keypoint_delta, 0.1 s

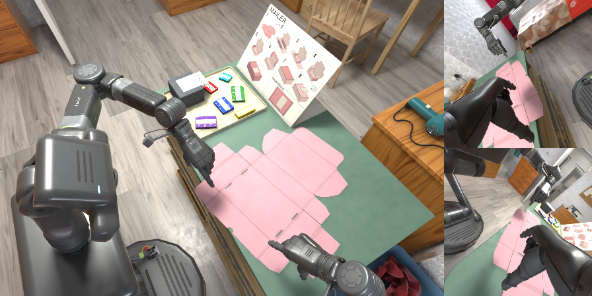R 177 783 154, -9 99 9, -69 -12 72, 72, tips 15 -12 123, 15 105 124, 6 43 74, -10 40 66, -21 39 59. L -71 782 415, 8 99 -9, -68 12 72, 72, tips 15 12 123, 15 -105 124, 6 -44 75, -10 -40 66, -21 -39 60. Base. Camera 876, 0 84 55, 100 0 0

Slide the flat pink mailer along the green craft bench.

R500514500494499506505501495t500506502i500488502m500500500r500501500l500500500 L500515500505499495494501506t500494502i500512502m500500500r500500501l500500500 B500500500
